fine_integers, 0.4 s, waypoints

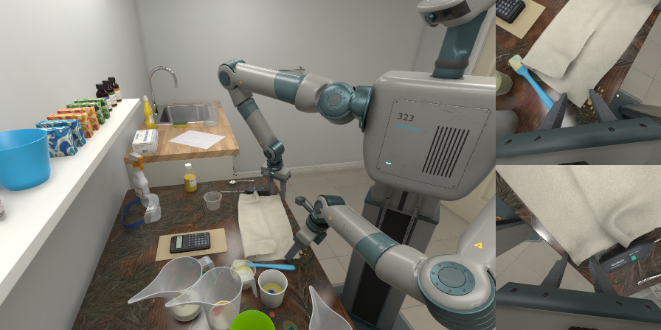R -61 -492 814, -21 1 -98, -7 -100 0, 52. L 224 -275 816, -4 -37 -93, -99 11 0, 54. Camera 862 -38 1508, -73 -50 -46, -56 83 0
-6095,-49162,81428,-31151,1014,3358,5215,22392,-27473,81563,18909,-21071,3692,5442

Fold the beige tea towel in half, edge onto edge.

-6069,-49209,81228,-31138,1009,3376,5215,22419,-27481,81359,18733,-21172,3679,5142
